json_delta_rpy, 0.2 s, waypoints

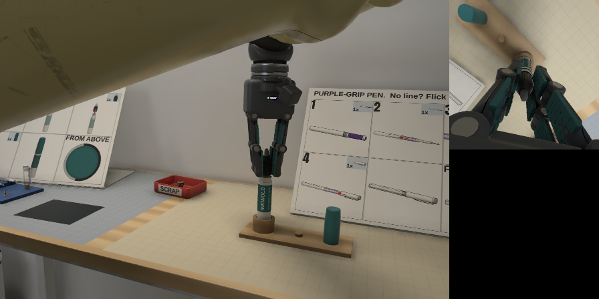R 700 1 131, 0 0 -100, -85 53 0, 18. Camera 272 -453 269, 59 79 -18, 81 -59 2

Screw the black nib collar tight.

{"arm": {"position": {"x": 0.1, "y": -0.2, "z": -1.1}, "grip": 0.00}}
